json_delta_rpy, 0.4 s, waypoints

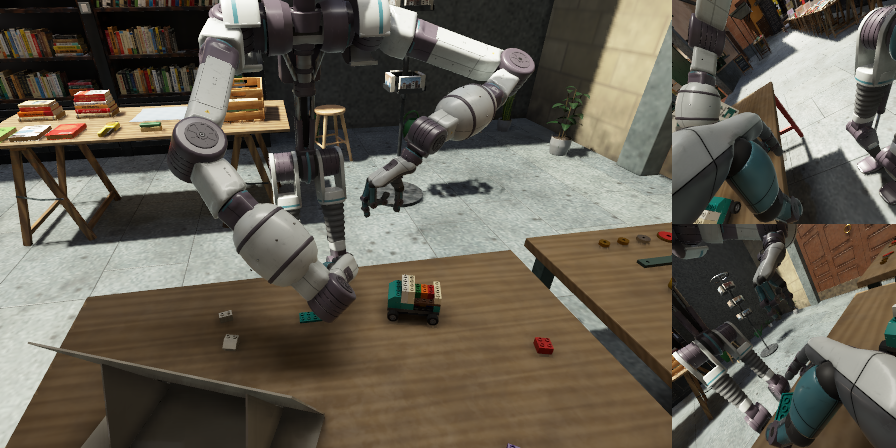R 449 -67 50, -81 -31 -50, -35 94 0, 51, tips 22 10 153, 21 106 155, 9 55 93. L 343 146 146, 0 0 -100, -5 100 0, 50, tips 21 -10 153, 21 -106 154, 9 -54 93. Base. Camera 1313 -267 723, -83 23 -52, 27 96 -1

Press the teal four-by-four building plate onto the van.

{"right": {"position": {"x": -1.4, "y": 1.6, "z": -5.6}, "rotation": {"roll": 0.0, "pitch": -0.1, "yaw": 0.0}, "thumb": {"thumb_x": 0.0, "thumb_y": -0.1, "thumb_z": 0.0}, "index": {"index_x": 0.1, "index_y": 0.2, "index_z": -0.3}, "middle": {"middle_x": 0.0, "middle_y": -0.6, "middle_z": 0.0}}, "left": {"position": {"x": 0.3, "y": 0.0, "z": 0.3}, "thumb": {"thumb_x": 0.0, "thumb_y": -0.3, "thumb_z": 0.0}, "middle": {"middle_x": 0.0, "middle_y": -0.1, "middle_z": -0.2}}, "base": {"forward": 0.0, "left": 0.1, "turn_left": 0.0}}
